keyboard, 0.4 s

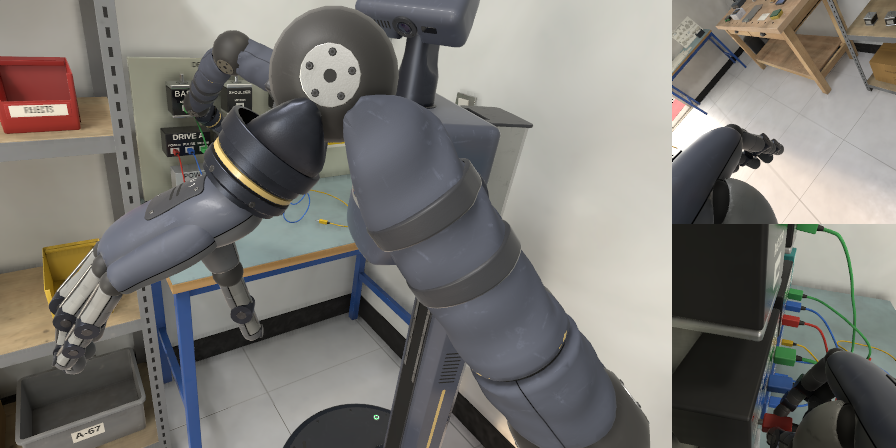R -309 463 1394, -17 87 46, 93 -1 37, 0, tips 14 36 124, 16 58 126, 7 45 64, -10 43 57, -22 42 52. L -104 235 259, 0 100 0, 99 0 17, 96, tips 15 12 123, 21 -106 124, 4 -106 125, -13 -107 122, -28 -104 102. Base. Camera 666, 4 46 89, 100 -9 0

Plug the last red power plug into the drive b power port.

R> a6 w6 x1 index 0 -1 -1 middle 0 0 -1 ring 0 1 0 little 0 0 -1
